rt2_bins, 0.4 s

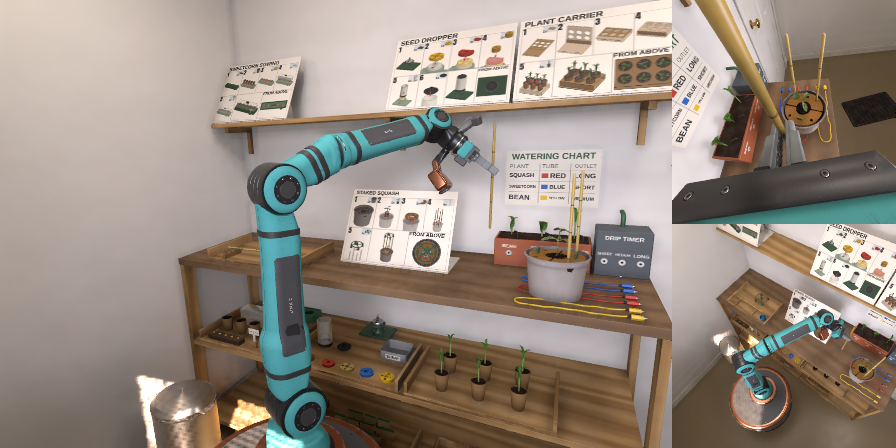R 563 -429 364, 18 -76 -63, -98 -22 -1, 7. Base. Camera -769 -604 501, 86 46 -22, 47 -88 -5

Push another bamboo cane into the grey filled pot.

0 144 57 114 128 128 128 255 128 128 128
